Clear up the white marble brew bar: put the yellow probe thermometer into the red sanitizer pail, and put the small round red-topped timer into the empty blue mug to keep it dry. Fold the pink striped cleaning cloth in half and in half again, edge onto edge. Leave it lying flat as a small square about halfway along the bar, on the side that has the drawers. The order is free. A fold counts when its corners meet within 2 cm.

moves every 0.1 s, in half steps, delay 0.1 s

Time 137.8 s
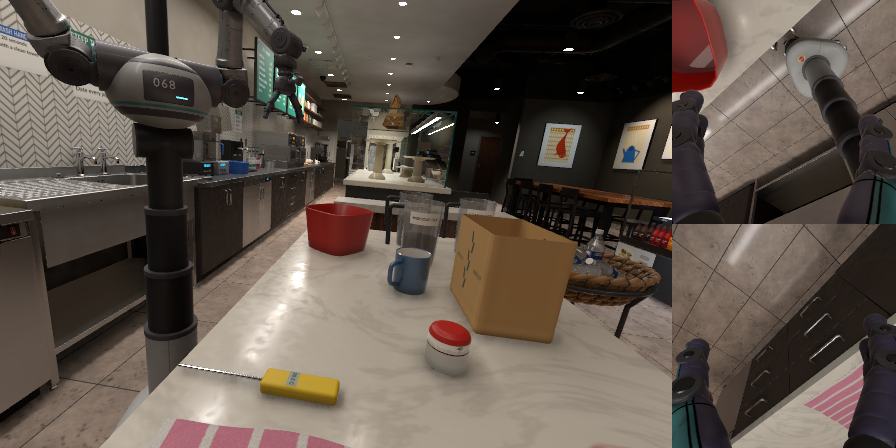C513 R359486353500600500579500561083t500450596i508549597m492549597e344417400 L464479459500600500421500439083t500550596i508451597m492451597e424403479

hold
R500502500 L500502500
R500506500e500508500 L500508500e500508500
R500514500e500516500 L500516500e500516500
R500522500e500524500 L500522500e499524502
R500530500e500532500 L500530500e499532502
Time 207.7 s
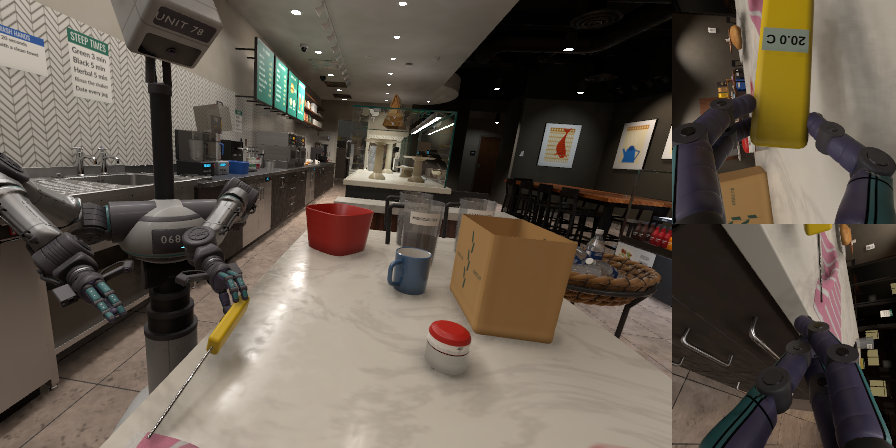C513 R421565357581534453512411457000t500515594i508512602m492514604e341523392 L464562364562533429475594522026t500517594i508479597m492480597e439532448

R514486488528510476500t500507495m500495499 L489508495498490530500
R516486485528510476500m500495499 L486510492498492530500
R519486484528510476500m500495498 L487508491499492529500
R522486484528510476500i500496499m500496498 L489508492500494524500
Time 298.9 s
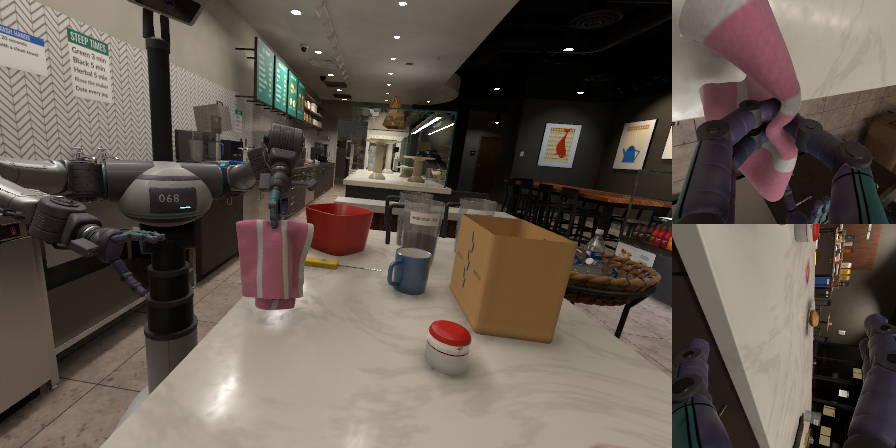C513 R429548366593531481531405496083t500450596i508549597m492549597e337517384 L475532385501586449490449414000t500504593i508495595m492495595e455509456

L509498556531506505500
L505498544525504503500
L504500525
L502500511504502501500
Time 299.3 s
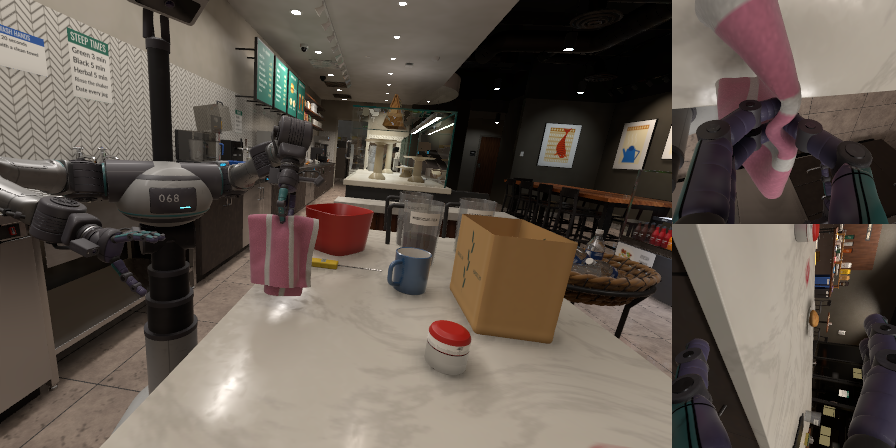C513 R429548366593531481531405496083t500450596i508549597m492549597e337517384 L477532396496594467488467406000t500504593i508495595m492495595e456507458

hold
hold
hold
hold
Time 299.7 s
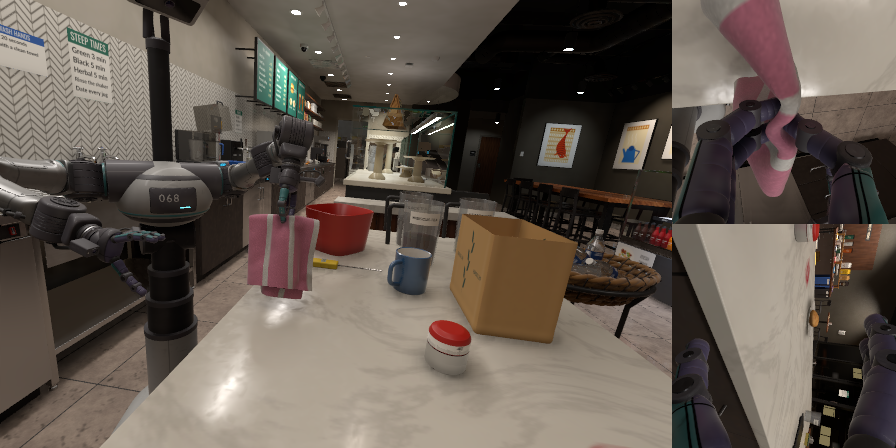C513 R429548366593531481531405496083t500450596i508549597m492549597e337517384 L477532396496595468488468406000t500504593i508495595m492495595e457506459

hold
hold
hold
hold
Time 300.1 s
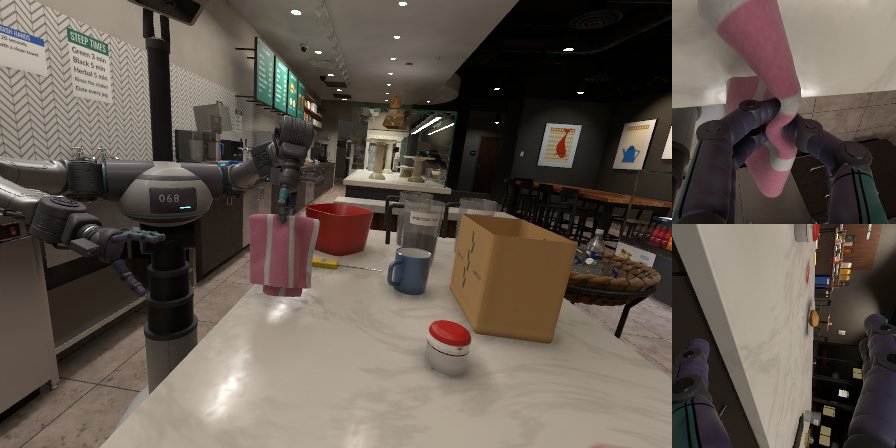C513 R429548366593531481531405496083t500450596i508549597m492549597e337517384 L477532396496595468488467406000t500504593i508495595m492495595e457506459

hold
hold
hold
hold
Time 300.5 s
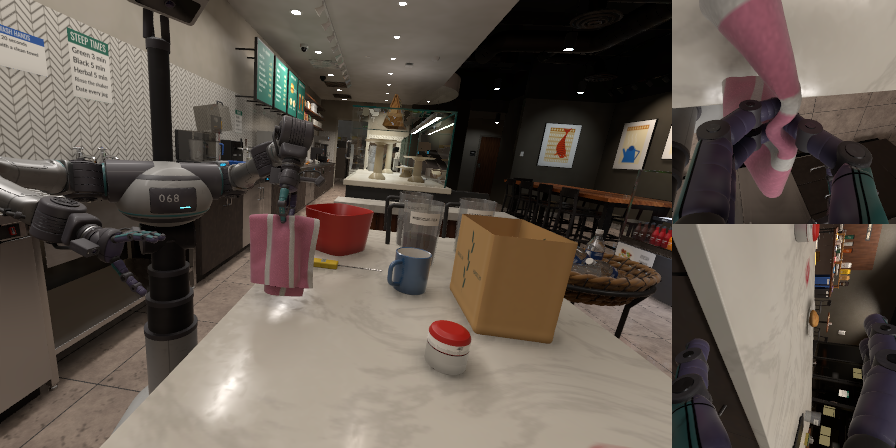C513 R429548366593531481531405496083t500450596i508549597m492549597e337517384 L477532396496595468488467406000t500504593i508495595m492495595e457506459

hold
hold
hold
hold
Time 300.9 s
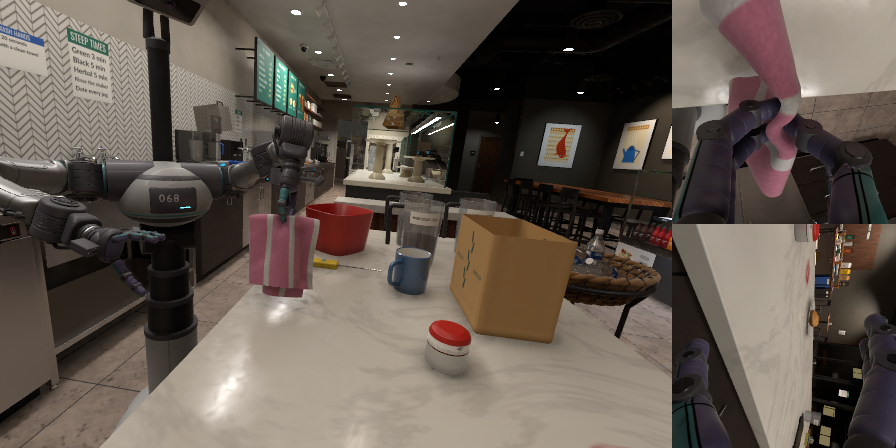C513 R429548366593531481531405496083t500450596i508549597m492549597e337517384 L477532396496595468488467406000t500504593i508495595m492495595e457506459

R505500524502496501500 L499508502
R509502551502494501500 L498516503
R515506575502492501500 L501522506
R517506589504490501500 L507522510
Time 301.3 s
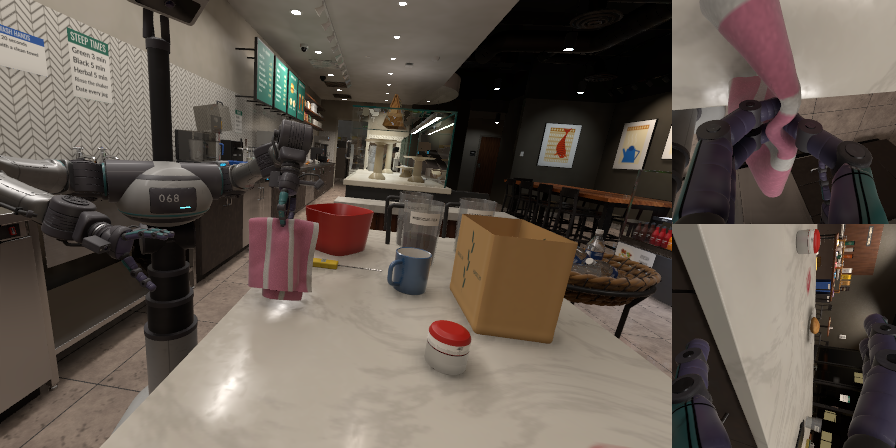C513 R430548375594532485532405496083t500450596i508549597m492549597e338516384 L477535397496595468488468406000t500504593i508495595m492495595e459507461

R519506596504490501500 L513518512
R520506599504490501500 L519514514
R518506597504490501500 L524514515
R518506597503490502500 L524514515
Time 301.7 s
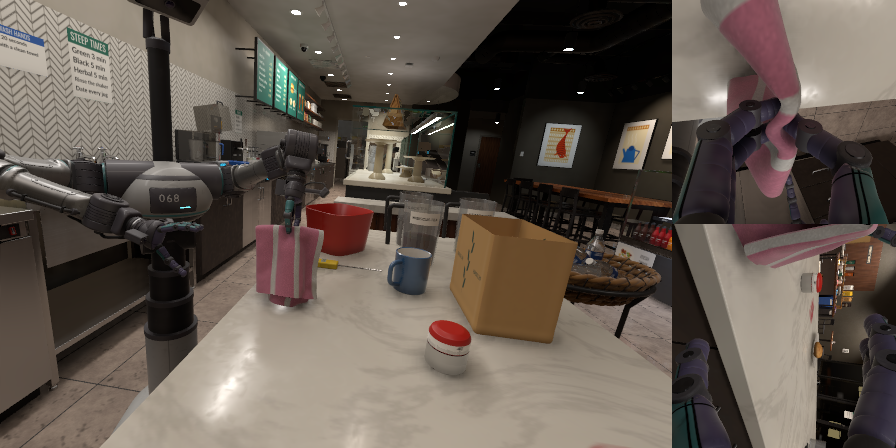C513 R434549393594533492532405495083t500450596i508549597m492549597e342515384 L480538399496595468488467406000t500504593i508495595m492495595e462508464

R518506597503488502500e547504500 L519510514
R518506595504488501500 L515508511
R515506581504492501500 L508504506
R511504563502494501500
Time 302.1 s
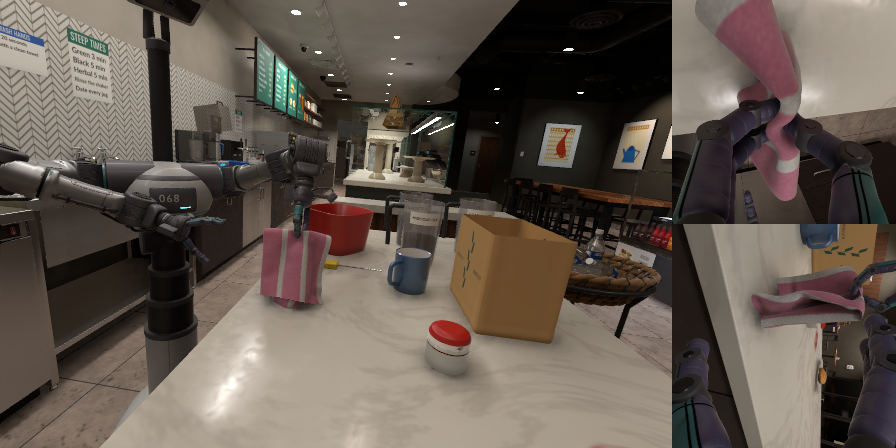C513 R437551415594534500534406495083t500450596i508549597m492549597e355516385 L484540402496595468488467406000t500504593i508495595m492495595e464510466

R507502535500496500500
hold
R499498502
hold
hold
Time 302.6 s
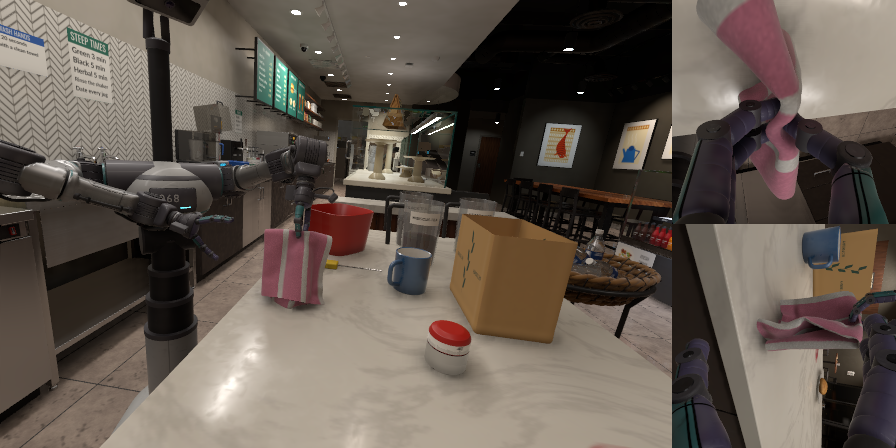C513 R438551420594534502534406496083t500450596i508549597m492549597e358516386 L484540402496595468488467406000t500504593i508495595m492495595e464510466

hold
L502502511
L503504522497500500500
L505506534
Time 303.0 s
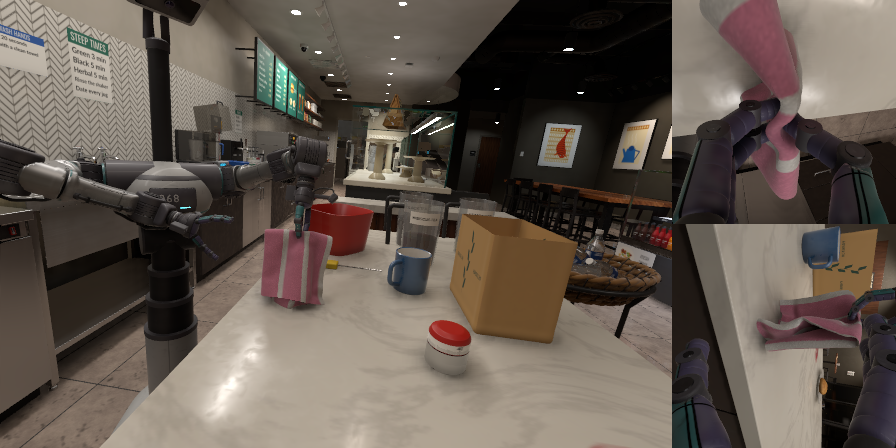C513 R438551420594534502534406496083t500450596i508549597m492549597e358516386 L484541404496594467488467406000t500504593i508495595m492495595e466509469

R500500500 L505508541494500501500
L505512544
L504512545496500502500
L505514544496500502500
